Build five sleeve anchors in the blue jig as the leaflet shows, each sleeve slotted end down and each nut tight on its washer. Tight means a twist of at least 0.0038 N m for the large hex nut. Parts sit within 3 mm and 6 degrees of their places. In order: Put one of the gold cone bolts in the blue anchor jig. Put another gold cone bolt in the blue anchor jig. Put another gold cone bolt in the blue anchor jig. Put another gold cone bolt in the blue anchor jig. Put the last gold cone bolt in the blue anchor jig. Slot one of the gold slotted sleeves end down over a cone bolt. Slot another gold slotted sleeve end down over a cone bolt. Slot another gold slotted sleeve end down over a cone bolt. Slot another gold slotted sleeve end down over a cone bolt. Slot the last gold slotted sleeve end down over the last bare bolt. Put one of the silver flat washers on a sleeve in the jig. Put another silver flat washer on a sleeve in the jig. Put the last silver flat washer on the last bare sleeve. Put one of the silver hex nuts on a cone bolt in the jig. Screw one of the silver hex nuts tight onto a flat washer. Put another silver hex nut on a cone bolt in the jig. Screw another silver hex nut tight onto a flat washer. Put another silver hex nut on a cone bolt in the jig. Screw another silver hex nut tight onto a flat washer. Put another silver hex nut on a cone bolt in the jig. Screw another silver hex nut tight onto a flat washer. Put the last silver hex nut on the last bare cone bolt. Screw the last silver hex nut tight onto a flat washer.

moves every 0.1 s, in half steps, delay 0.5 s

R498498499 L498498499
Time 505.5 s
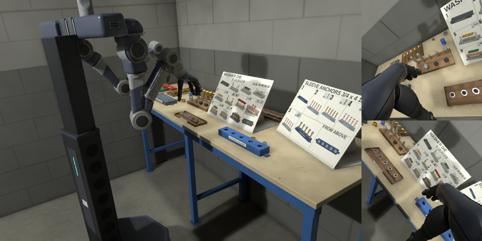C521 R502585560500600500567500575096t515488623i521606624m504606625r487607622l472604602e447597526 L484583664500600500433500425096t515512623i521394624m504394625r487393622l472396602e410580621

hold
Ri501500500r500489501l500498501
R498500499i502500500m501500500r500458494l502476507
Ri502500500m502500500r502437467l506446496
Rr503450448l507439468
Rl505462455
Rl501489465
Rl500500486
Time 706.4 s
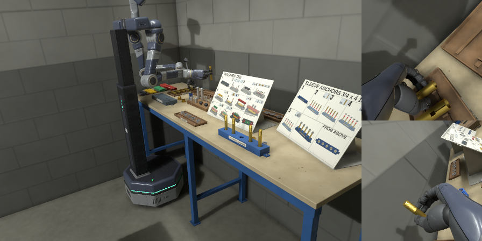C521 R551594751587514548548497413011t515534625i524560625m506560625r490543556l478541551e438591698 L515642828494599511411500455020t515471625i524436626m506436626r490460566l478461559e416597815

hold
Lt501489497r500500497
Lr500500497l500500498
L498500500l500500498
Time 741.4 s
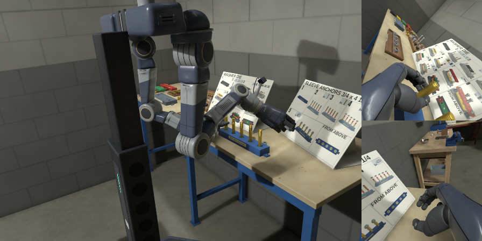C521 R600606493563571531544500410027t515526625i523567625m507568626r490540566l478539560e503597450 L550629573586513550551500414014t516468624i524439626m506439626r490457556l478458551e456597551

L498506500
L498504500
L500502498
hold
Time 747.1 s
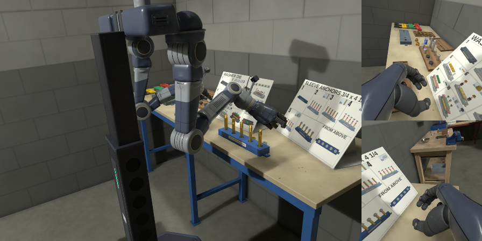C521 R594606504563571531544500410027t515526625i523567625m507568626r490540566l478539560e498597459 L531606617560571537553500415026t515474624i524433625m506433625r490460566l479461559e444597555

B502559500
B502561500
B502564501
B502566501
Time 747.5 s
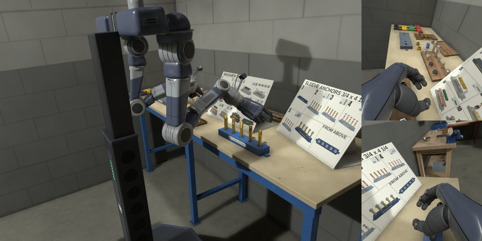C521 R585606522563571531544500410027t515526625i523567625m507568626r490540566l478539560e489597477 L523606635560570537552500415026t515474624i524433625m506433625r490460566l479461559e435597572

B502568500
B503568500
B503569500
B502569500
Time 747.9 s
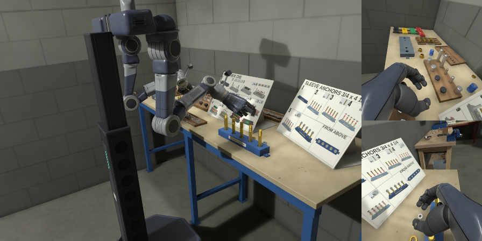C521 R573606546563571531544500410027t515526625i523567625m507568626r490540566l478539560e478597500 L510606659561570537552500415026t515474624i524433625m506433625r490460566l479461559e424597596

B502568500
B503567500
L498498499 B503565500
B502563500
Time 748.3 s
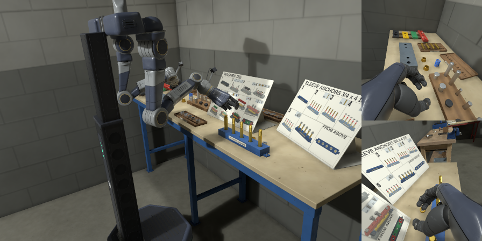C521 R559605573563571531544500410027t515526625i523567625m507568626r490540566l478539560e464597527 L496606686561570537553499415026t515474624i524433625m506433625r490460566l479461559e410597622

B502561500
B502558500
B502554500
B502550500
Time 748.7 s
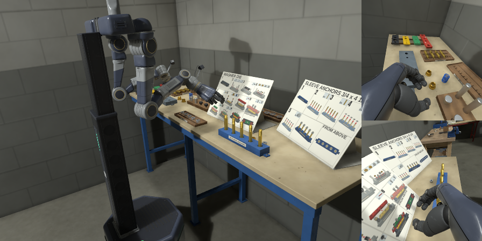C521 R546605601563571531544500410027t515526625i523567625m507568626r490540566l478539560e450597554 L483606713561570537553499415026t515474624i524433625m506433625r490460566l479461559e396597650

B502546500
B501542500
B501537500
B501532500
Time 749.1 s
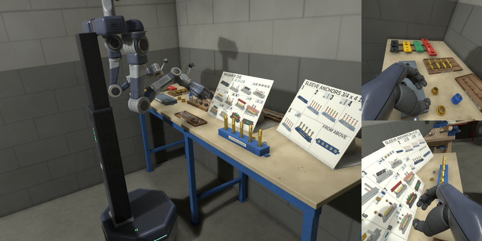C521 R533605625563571531544500410027t515526625i523567625m507568626r490540566l478539560e438597579 L471606738561570537553499415026t515474624i524433625m506433625r490460566l479461559e384597674

B501526500
B501521500
B501515500
B500509500
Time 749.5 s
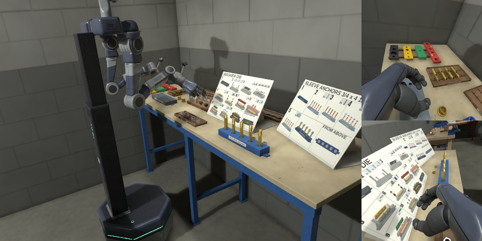C521 R524605644563571531544500410027t515526625i523567625m507568626r490540566l478539560e427597601 L461606757561571537553499415026t515474624i524433625m506433625r490460566l479461559e373597696

B500504500
B503505500
B508510500
B514518500
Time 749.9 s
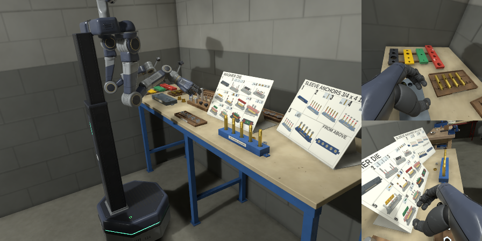C521 R520605652563571531544500410027t515526625i523567625m507568626r490540566l478539560e423597608 L457606765561570537553499415026t515474624i524433625m506433625r490460566l479461559e369597704

B520526500
B525533501
B529538501
B533543500
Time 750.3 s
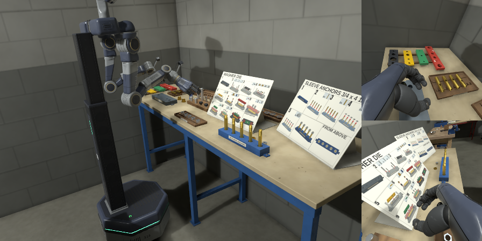C521 R519605654563571531544500410027t515526625i523567625m507568626r490540566l478539560e422597611 L456605767561570537553500415026t515474624i524433625m506433625r490460566l479461559e368597707

B536547500
B538550500
B539552501
B540554501
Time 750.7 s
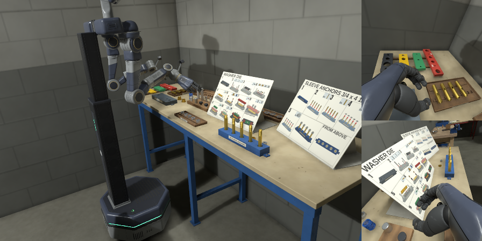C521 R521605670563571531544500410027t515526625i523567625m507568626r490540566l478539560e424597625 L458606783560570537553500415026t515474624i524433625m506433625r490460566l479461559e370597720

B540554500
B539552500
B538549500
B535546500
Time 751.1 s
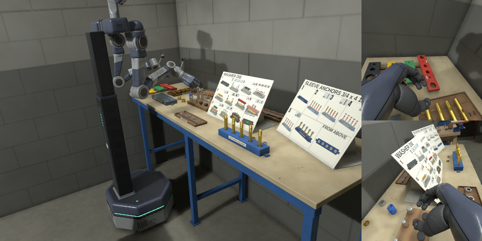C521 R526606697563571531544500410027t515526625i523567625m507568626r490540566l478539560e428597650 L463605810560570537553500415026t515474624i524433625m506433625r490460566l479461559e374597746

B532542501
B528536501
B523530500
B517524500
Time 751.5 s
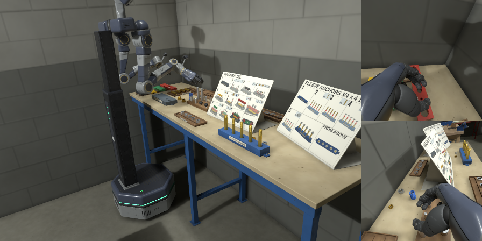C521 R530605727563571531544500410027t515526625i523567625m507568626r490540566l478539560e432597680 L466606840560571537553499415026t515474624i524433625m506433625r490460566l479461559e378597775

B512517500
B507509500
hold
hold
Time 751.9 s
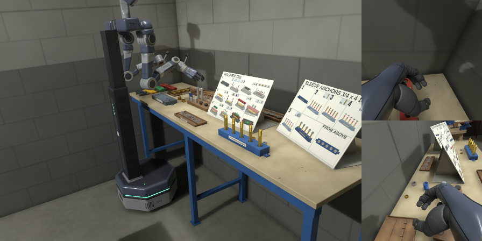C521 R533605750563571531544500410027t515526625i523567625m507568626r490540566l478539560e436597703 L469606862560571537553499415026t515474624i524433625m506433625r490460566l479461559e381597799

hold
hold
hold
hold
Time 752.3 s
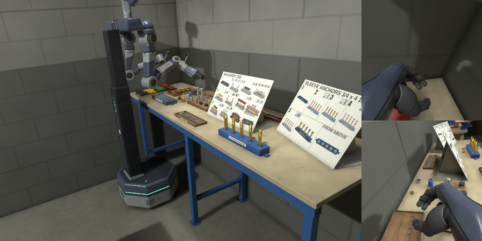C521 R534605757563571531544500410027t515526625i523567625m507568626r490540566l478539560e437597713 L470606870560571537553499415026t515474624i524433625m506433625r490460566l479461559e382597808

hold
hold
hold
R495500505498496500500 L498498500
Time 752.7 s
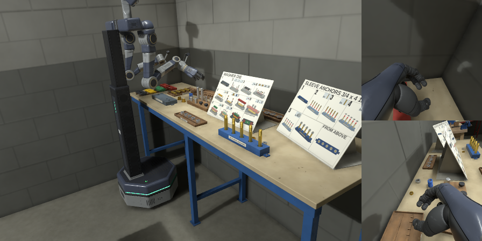C521 R534606756563571531544500410027t515526625i523567625m507568626r490540566l478539560e437597713 L471606869560570537553500415026t515474624i524433625m506433625r490460566l479461559e383597808

R493502512494492501500 L497500503
R489504523490486502500 L494500508
R485504532486480503500 L492500510
R481506541485474506500 L491498512
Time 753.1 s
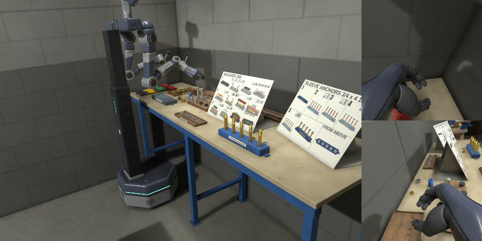C521 R534606757563571531544500410027t515526625i523567625m507568626r490540566l478539560e437597713 L470606869560570537553499415026t515474624i524433625m506433625r490460566l479461559e383597808

R478508548483470506500 L489498515
R477508551481468505500 L489498515
R475508551481468505500 L492498516
R475508551481470507500 L492496516
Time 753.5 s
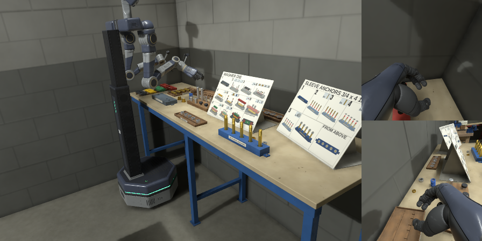C521 R532606761559574532552496415027t515526625i523567625m507568626r490540566l478539560e437597713 L470606871560570537553500415026t515474624i524433625m506433625r490460566l479461559e382597808

R477508551479470507500 L491496514
R477508551481468505500 L491498512
R476508549481468505500 L492498510
R477506551481470507500 L494498508
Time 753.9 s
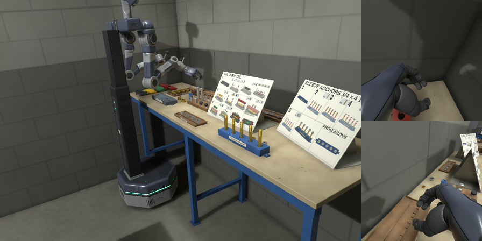C521 R527609773547582534572486432027t515526625i523567625m507568626r490540566l478539560e439597714 L468606875560571537553499415026t515474624i524433625m506433625r490460566l479461559e382597807

R475506551481470507500
R475508551481468507500 L498500500
R477510551481468507500
R479508550481470505500
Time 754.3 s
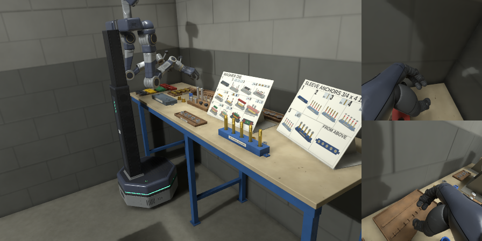C521 R522611783537588531585481451027t515526625i523567625m507568626r490540566l478539560e441597716 L467605878560571537553500415026t515474624i524433625m506433625r490460566l479461559e382597807

R477508551481470505500 L498498499
R477508551481468507500
R479508550481468507500
R478510548481470507500
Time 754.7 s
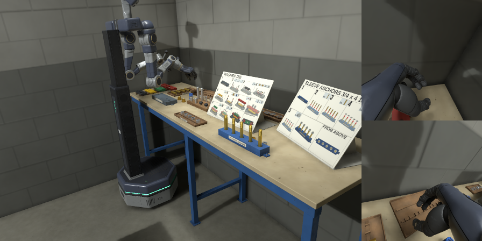C521 R517613795525594524595481476027t515526625i523567625m507568626r490540566l478539560e444597721 L466605879560571537553499415026t515474624i524433625m506433625r490460566l479461559e382596807

R477516544483472506500
R479524542482472504500
R482528537482472504500
R483534535485472506500
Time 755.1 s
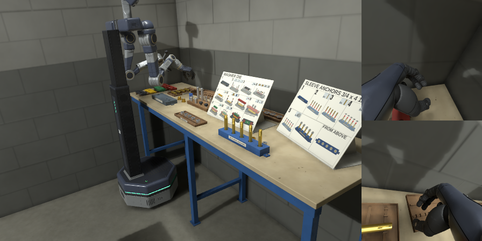C521 R512615806516598514599483502027t515526625i523567625m507568626r490540566l478539560e448597728 L466605879560570537553499415026t515474624i524433625m506433625r490460566l479461559e382596807

R483538531485474506500
R486534526486478503500
R489528523488482503500
R491520514493486504500
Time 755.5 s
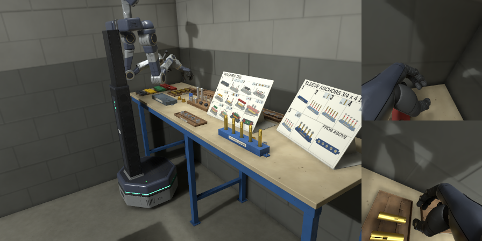C521 R507620816510599502596489526027t515526625i523567625m507568626r490540566l478539560e451595735 L466605879560570537553499415026t515474624i524433625m506433625r490460566l479461559e382596807

R494512508497490503500
R497506503498496500500
hold
hold
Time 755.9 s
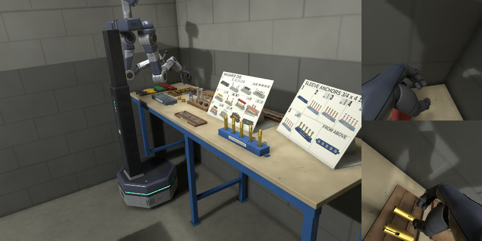C521 R504628822507599492590497544027t515526625i523567625m507568626r490540566l478539560e454594740 L466605879560570537553499415026t515474624i524433625m506433625r490460566l479461559e382596807

hold
hold
hold
R501498496 L499498496
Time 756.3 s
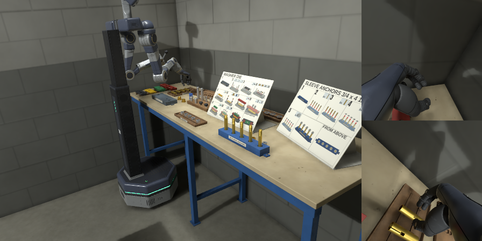C521 R503631824506599489587500549027t515526625i523567625m507568626r490540566l478539560e455593742 L466605879560570537553499415026t515474624i524433625m506433625r490460566l479461559e382596807

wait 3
R500502498
R500506500
R502512500
R502516500
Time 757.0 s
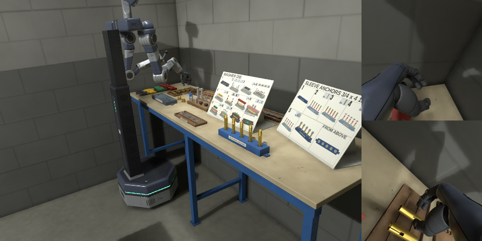C521 R504631824506599489587500549027t515526625i523567625m507568626r490540566l478539560e455593742 L466605878560570537553499415026t515474624i524433625m506433625r490460566l479461559e382596807

R502518500
R502520500
R502522500
R502522500
R501520498
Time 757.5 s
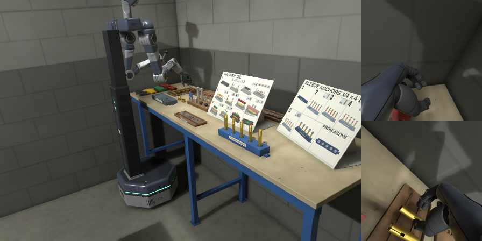C521 R504632824506599489587500549027t515526625i523567625m507568626r490540566l478539560e455593742 L466605878560570537553499415026t515474624i524433625m506433625r490460566l479461559e382596807

R500516498
R498512499
R498508499
R499506496
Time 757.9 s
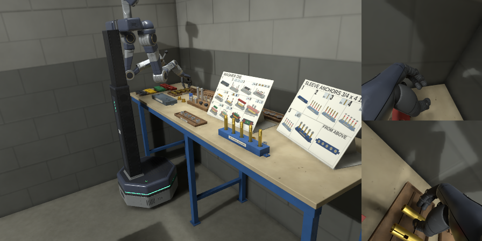C521 R505637825506599489587500549027t515526625i523567625m507568626r490540566l478539560e455593742 L466605878560570537553499415026t515474624i524433625m506433625r490460566l479461559e382596807

R499504496
R500502498
hold
hold
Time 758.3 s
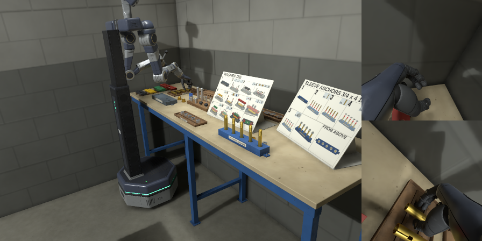C521 R505641825506599489587500549027t515526625i523567625m507568626r490540566l478539560e455593741 L466605878560570537553499415026t515474624i524433625m506433625r490460566l479461559e382596807

Rt500505500i500497500m500495500
Rt500506500i500496500m500494500
Rt500506500i500496500m500494500
Rt500506499i500496500m500494499
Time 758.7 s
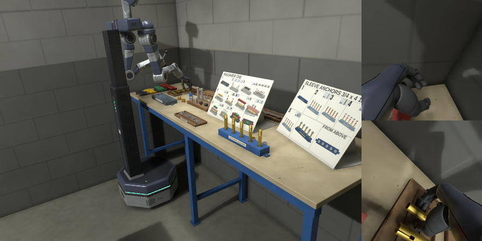C521 R505642825506599489587500549027t515526625i523567625m507568626r490540566l478539560e455593741 L466605878560570537553499415026t515474624i524433625m506433625r490460566l479461559e382596807

Rt500501499i500495500m500499499
Rt500503499i500499500m499498499
Rt500508498i500499499m499497499r500500499l501501499
Rt501513497i499497499m499495499r500500497l501500497
Ri499496498m500495498l501500497
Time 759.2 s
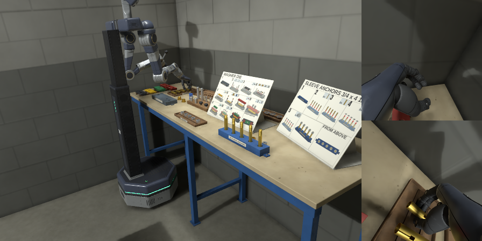C521 R505642825506599489587500549017t515531625i523564625m507562626r490540566l478539560e455593741 L466605878560570537553499415026t515474624i524433625m506433625r490460566l479461559e382596807

Rt501510497i499495498m500494497r500500497l501500497
Rr500500497l501500497
Rt500510497m500494498r500500497
Rm500495498r500500497l500500498
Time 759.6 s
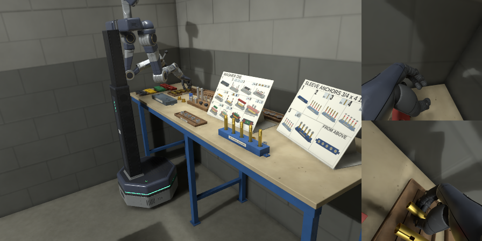C521 R505642825506599489587500549016t515531624i524562626m506561625r490540566l479539560e455593741 L466605878560570537553499415026t515474624i524433625m506433625r490460566l479461559e382596807

hold
R500496498r500501497l500500498
R500494498
R498492499
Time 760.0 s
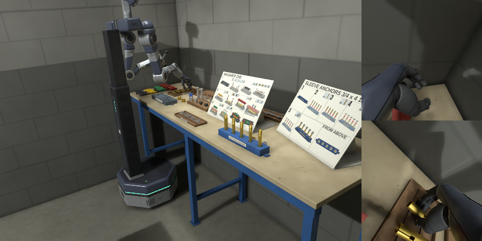C521 R505642825506599489587500549014t516532624i523562625m506561625r490540562l480539556e455593741 L466605878560570537553499415026t515474624i524433625m506433625r490460566l479461559e382596807

R498490499i500496499r500501498l500501499
R498484499
R500480498
R500476498r499501499l500501499
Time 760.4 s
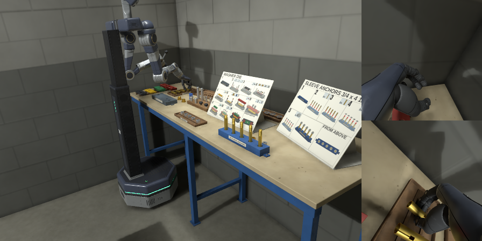C521 R505642825506599489587500549014t515532624i523562625m506561625r490541559l479539553e455593741 L466605878560570537553499415026t515474624i524433625m506433625r490460566l479461559e382596807

R499474496
R500474498
R500478498
R500482498
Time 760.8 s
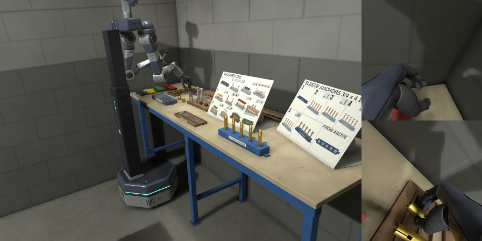C521 R505639825506599489587500549014t515532624i524562625m507561625r490542557l479540552e455593741 L466605878560570537553499415026t515474624i524433625m506433625r490460566l479461559e382596807

R500488498
hold
hold
hold
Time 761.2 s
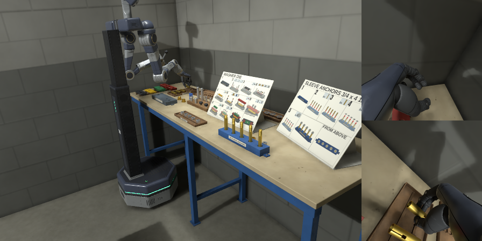C521 R505634825506599489587500549014t515532624i524562625m507561625r490542556l478541551e455593742 L466605878560570537553499415026t515474624i524433625m506433625r490460566l479461559e382596807

R501492494504502499500
R502486489508506498500
R506482480514512497500
R508476473519516495500
R511468467523518493500
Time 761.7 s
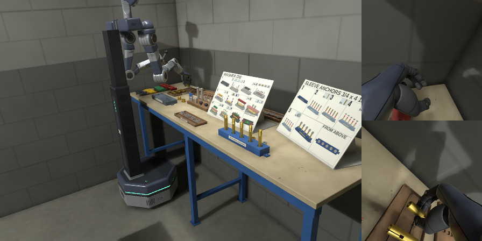C521 R505632825506599489587500549014t515532624i524562625m507561625r490542556l478541551e455593742 L466605878560570537553499415026t515474624i524433625m506433625r490460566l479461559e382596807

R512464464527520492500
R512462462529522491500
R511464460529522491500
R511466460529522491500
